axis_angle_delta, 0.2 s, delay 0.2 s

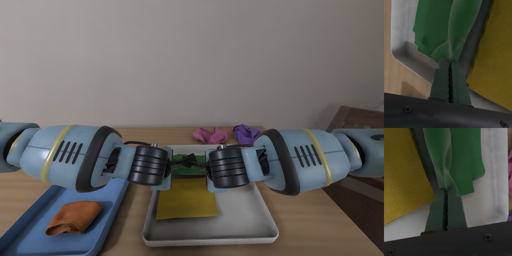R 553 -59 808, 61 6 -79, 79 1 61, 2. L 559 79 807, 61 -5 -79, -79 -1 -61, 2. Base. Head 0 32. Camera 249 0 1177, 85 0 -53, 0 -100 0

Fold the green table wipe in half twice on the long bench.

right position: 0.1 0.0 0.1; rotation: -0.02 0.98 -0.20 0.2; gripper: 0.1
left position: 0.1 0.0 0.1; rotation: 0.08 1.00 0.01 0.3; gripper: 0.0
base: 0.0 0.0 0.0
